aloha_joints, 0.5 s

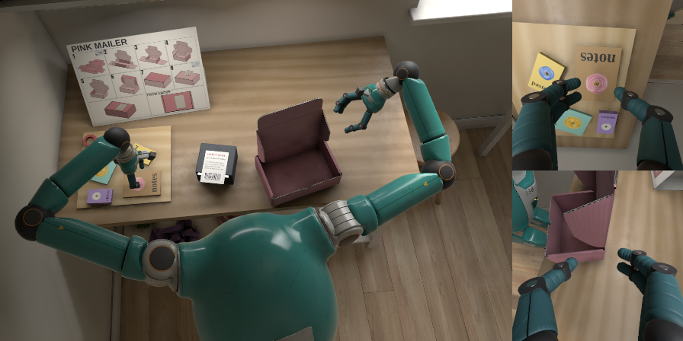R joints 24 88 26 91 131 -101 19, 415 -394 972, 0 70 -72, 100 1 0, 58, tips 0 -38 145, 12 37 147, -12 37 147. L joints 122 90 -88 120 103 -82 43, 452 277 890, 1 0 -100, -98 20 -1, 48, tips 0 33 145, 12 -32 146, -12 -32 147. Torso joints 366. Base. Camera -302 57 2286, 43 -9 -90, -27 -96 -3
[2.136, 1.579, -1.538, 2.086, 1.797, -1.436, 0.747, 0.38, 0.000, 0.033, 0.145, 0.012, -0.032, 0.146, -0.012, -0.032, 0.147, 0.422, 1.537, 0.449, 1.592, 2.287, -1.756, 0.328, 0.46, 0.000, -0.038, 0.145, 0.012, 0.037, 0.147, -0.012, 0.037, 0.147, 0.366, 0.000, 0.000, 0.000]

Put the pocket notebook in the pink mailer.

[2.079, 1.579, -1.556, 2.097, 1.748, -1.381, 0.746, 0.77, 0.000, 0.059, 0.145, 0.012, -0.058, 0.146, -0.012, -0.058, 0.147, 0.422, 1.537, 0.450, 1.592, 2.287, -1.757, 0.328, 0.46, 0.000, -0.038, 0.145, 0.012, 0.037, 0.147, -0.012, 0.037, 0.147, 0.365, 0.000, 0.000, 0.000]
